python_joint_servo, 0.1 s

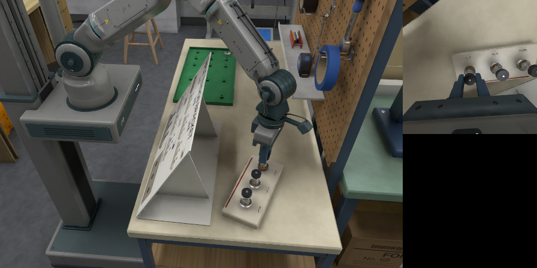R joints 1 50 -29 85 28 53 165, 615 -198 899, 0 0 -100, -41 -91 0, 25. Torso joints 541. Base. Camera 504 -848 1546, -8 74 -66, 100 9 -1
arm.servo_j([0.024, 0.875, -0.506, 1.478, 0.488, 0.922, 2.885])
arm.gripper.move(0.025)
torso.move(0.541)
base.move(0.000, 0.000, 0.000)

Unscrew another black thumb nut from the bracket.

arm.servo_j([0.063, 0.859, -0.440, 1.477, 0.423, 0.905, 2.631])
arm.gripper.move(0.009)
